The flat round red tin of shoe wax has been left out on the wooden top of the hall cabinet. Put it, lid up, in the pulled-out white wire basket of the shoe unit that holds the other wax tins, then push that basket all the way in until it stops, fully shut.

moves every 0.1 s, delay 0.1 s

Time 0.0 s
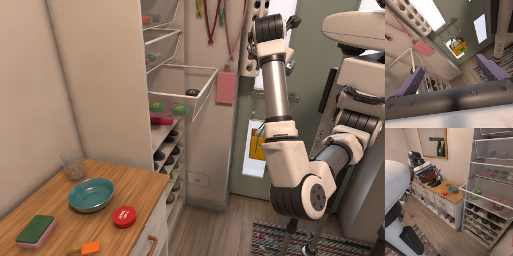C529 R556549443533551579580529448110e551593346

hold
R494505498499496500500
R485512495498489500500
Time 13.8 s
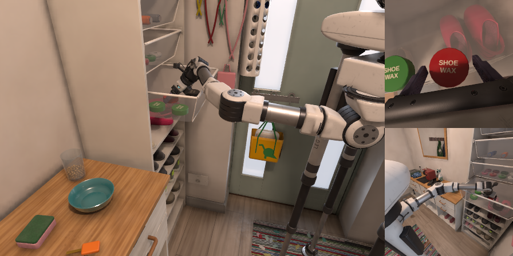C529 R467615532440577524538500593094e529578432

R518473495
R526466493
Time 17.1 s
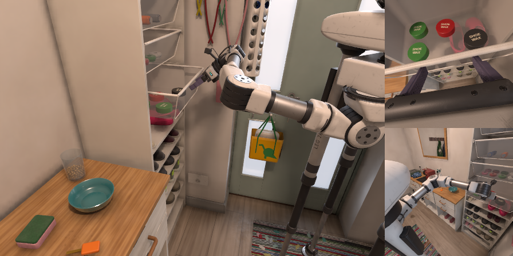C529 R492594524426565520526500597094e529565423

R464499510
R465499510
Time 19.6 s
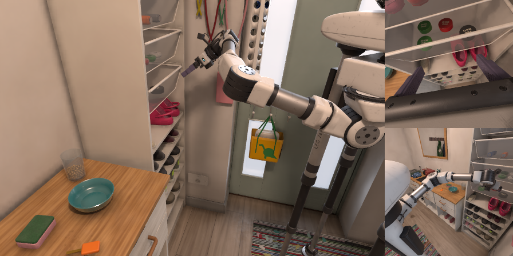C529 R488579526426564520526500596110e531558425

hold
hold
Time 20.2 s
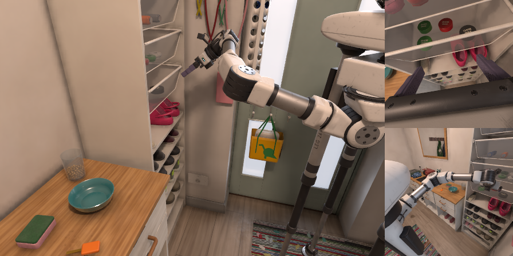C529 R488579526426564520526500596110e531558425

hold
hold
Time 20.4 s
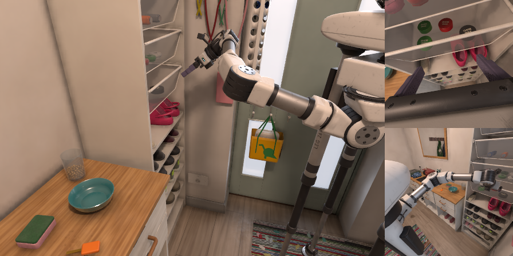C529 R488579526426564520526500596110e531558425

hold
hold
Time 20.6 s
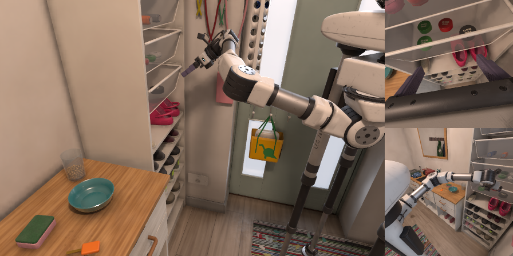C529 R488579526426564520526500596110e531558425

hold
hold
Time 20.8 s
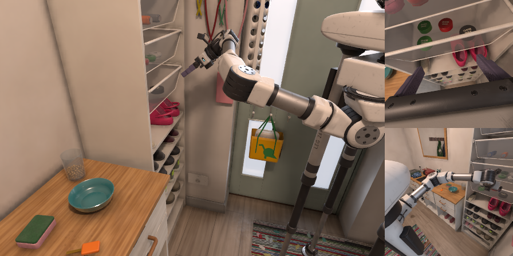C529 R488579526426564520526500596110e531558425

done
